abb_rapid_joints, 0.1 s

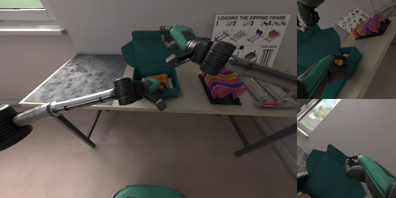R joints 93 51 -77 118 10 -44 75, 630 -42 220, 69 30 -66, 61 27 75, 0, tips 33 78 95, 23 120 117, 5 41 65, -10 38 59, -22 37 54. L joints 75 42 -73 122 28 -62 55, 526 -8 40, 27 -15 -95, -83 47 -31, 0, tips 32 -78 95, 29 -110 121, 5 -40 64, -10 -38 58, -22 -37 55. Torso joints 157. Base. Head 3 34. Camera 191 5 392, 67 5 -74, 6 -100 -1
T_ROB_R: MoveAbsJ [93.0,50.7,-76.7,118.3,10.3,-44.4,74.7], vmax, fine, tool0;
T_ROB_R: g_MoveTo 0.0;
T_ROB_R: Set_thumb [32.6,77.9,94.5];
T_ROB_R: Set_index [22.7,120.5,117.3];
T_ROB_R: Set_middle [5.2,40.8,64.6];
T_ROB_R: Set_ring [-9.8,37.8,58.9];
T_ROB_R: Set_little [-22.0,37.3,54.4];
T_ROB_L: MoveAbsJ [75.1,41.6,-73.4,122.4,27.6,-61.8,54.7], vmax, fine, tool0;
T_ROB_L: g_MoveTo 0.0;
T_ROB_L: Set_thumb [32.4,-78.3,94.5];
T_ROB_L: Set_index [28.6,-109.6,121.2];
T_ROB_L: Set_middle [5.4,-39.9,63.7];
T_ROB_L: Set_ring [-10.1,-37.5,58.3];
T_ROB_L: Set_little [-21.9,-37.3,54.6];
Set_torso [156.9];
Set_base [0.0,0.0,0.0];
Set_head [3.3,34.0];

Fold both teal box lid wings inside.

T_ROB_R: MoveAbsJ [91.5,50.6,-76.8,118.2,8.7,-44.2,75.3], vmax, fine, tool0;
T_ROB_R: Set_thumb [33.1,78.7,94.8];
T_ROB_R: Set_index [22.7,124.7,114.7];
T_ROB_R: Set_middle [5.1,40.3,64.3];
T_ROB_R: Set_ring [-10.0,37.3,58.8];
T_ROB_R: Set_little [-21.4,37.6,54.8];
T_ROB_L: MoveAbsJ [75.1,41.6,-73.5,122.3,27.7,-61.8,54.6], vmax, fine, tool0;
T_ROB_L: Set_thumb [32.3,-78.5,94.4];
T_ROB_L: Set_index [28.6,-109.4,121.3];
T_ROB_L: Set_middle [5.4,-40.3,64.1];
T_ROB_L: Set_ring [-10.2,-37.4,58.1];
T_ROB_L: Set_little [-21.6,-37.7,54.0];
Set_head [3.4,34.0];
